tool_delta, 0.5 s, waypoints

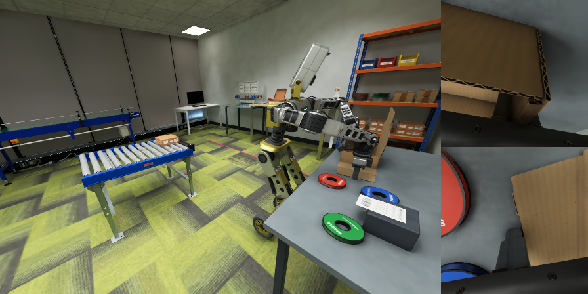R 653 470 685, 0 100 0, 67 0 75, 0. L 923 458 997, 31 91 -27, 65 0 76, 9. Base. Camera 1282, -2 36 93, 100 6 0

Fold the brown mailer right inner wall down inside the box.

R499508487494500500500 L503499508500501499497 B500500500
